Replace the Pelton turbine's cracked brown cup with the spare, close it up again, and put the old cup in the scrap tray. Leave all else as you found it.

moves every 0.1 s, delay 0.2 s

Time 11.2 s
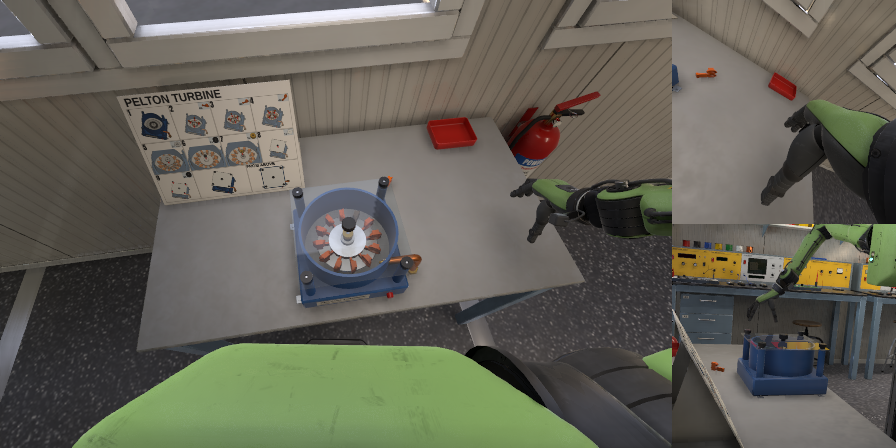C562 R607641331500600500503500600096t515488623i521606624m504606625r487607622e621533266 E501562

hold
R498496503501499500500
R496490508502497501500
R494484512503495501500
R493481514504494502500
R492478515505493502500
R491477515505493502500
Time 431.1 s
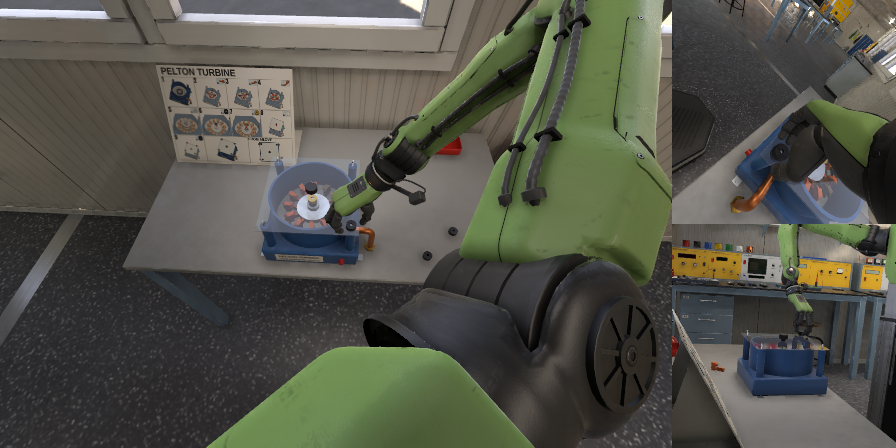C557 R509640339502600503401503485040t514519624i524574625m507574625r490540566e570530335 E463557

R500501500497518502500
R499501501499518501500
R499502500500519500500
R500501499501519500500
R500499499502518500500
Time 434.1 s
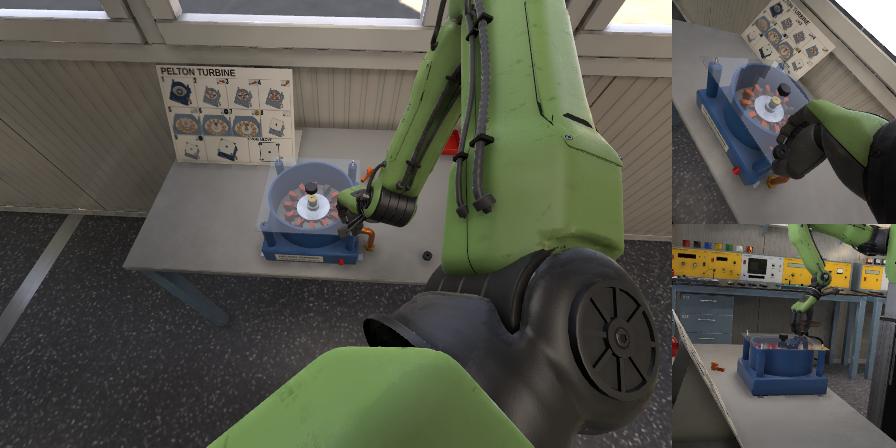C557 R508641340502600498462503592024t515526624i524565625m507565625r490540566e545528343 E463557

Rt500499500i500495500m500500499
Rt500505499i499498499m499497498
Rt501514496i499495498m499493497r500500498
Rt501516496i499494498m499492497r500500497
R500499499500499500500i499493498m500492497r500500497
R500499500499494499500m500492497r500500497
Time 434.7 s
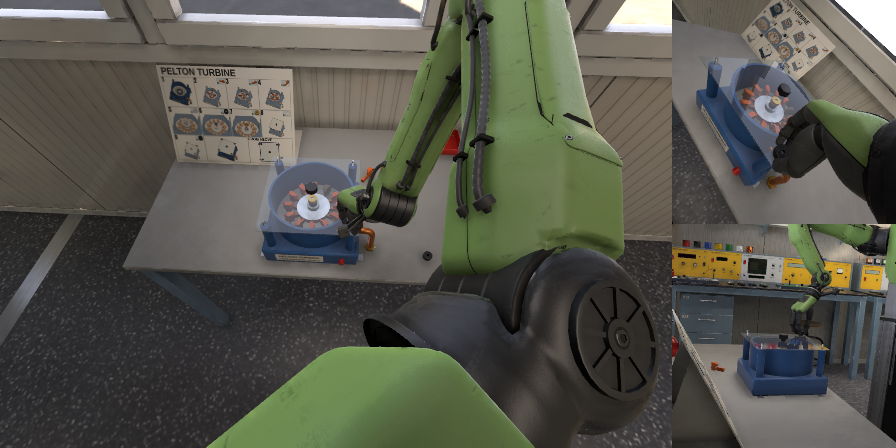C557 R508641340502600498462503592019t515528624i524562625m506562625r490540565e545528343 E463557

R499499500497489498500i498493498r500500497
R500499500496486498500r500500497
R500499500496485499500r500500497
R500499500497485501500t500515495i499492497r500501497
R501499500497485502500t499516495m500492497
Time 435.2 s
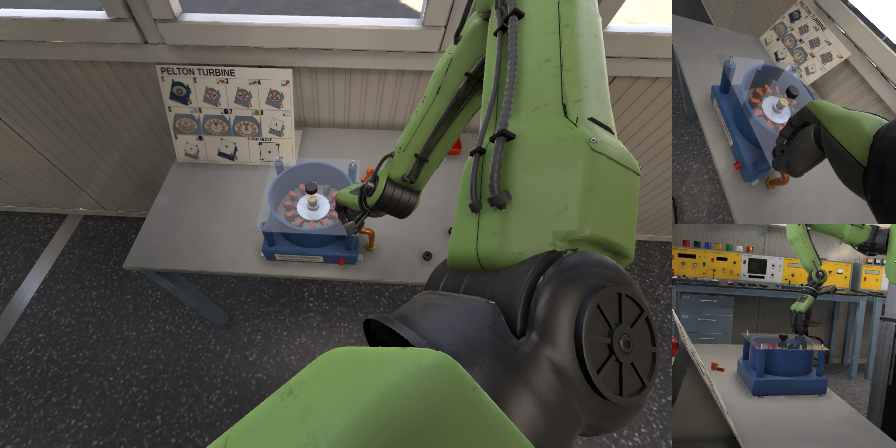C557 R508641340505600494445508583018t517529624i523562626m506561625r490540559e556527340 E463557

R501499499499484504500i499491497r500501498
R500499499500483505500t499518495i498490497m500491497r500501499
R500499499502483505500t499520494i498489497m499490496
R500499499503483504500t499520493i498489496r499502499
R499500499504483502500m499489495
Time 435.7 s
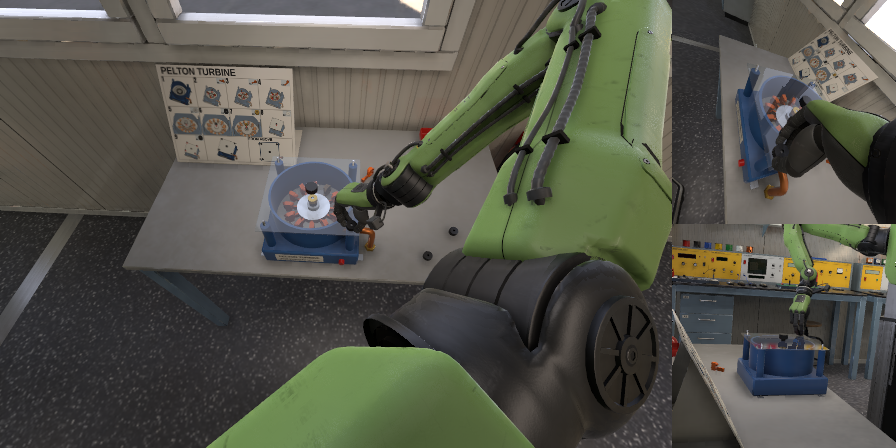C557 R508640340501600494423505563018t517530624i524562626m506562626r490542556e575534332 E463557

R499501499504482500500t498518494
R499501499504482500500m500490496
R499502500503482500500t498514496i499491498m501492497
R500502500500481500500i499493498
R500501501498481500500t499517495i499492498
